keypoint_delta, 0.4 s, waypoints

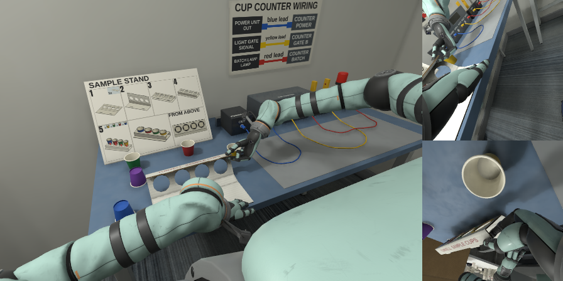R 41 368 527, -88 -2 -47, 13 95 -30, 0, tips 13 35 104, 14 44 105, 6 38 52. L 38 448 314, 9 99 -8, -41 -4 -91, 25, tips 46 -87 62, 22 -120 81, 4 -129 85. Base. Camera 444, -2 51 86, 100 4 0

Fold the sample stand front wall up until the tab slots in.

R498504502509502484505504492t503525487i504478487m500500500 L500506504504498504491499478t500500500i500500500m496511511
